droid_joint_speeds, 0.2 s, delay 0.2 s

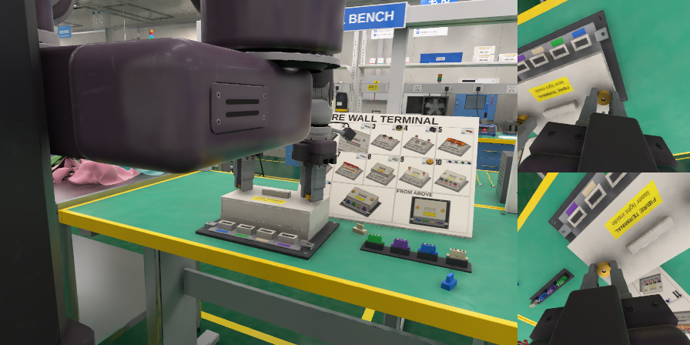R joints -13 64 0 93 0 23 -136, 490 -90 95, 0 0 -100, 51 86 0, 25. L joints -14 53 24 77 -1 27 164, 490 86 95, -1 1 -100, 50 86 0, 24. Torso joints 802. Base. Camera -259 -345 308, 87 45 -21, 46 -89 2

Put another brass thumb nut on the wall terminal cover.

[0.02, -0.01, 0.05, -0.05, 0.00, 0.02, 1.95, 0.77, -0.01, 0.05, 0.01, -0.04, -0.03, -0.03, -1.93, 0.76, 0.000, 0.000, 0.000, 0.00]
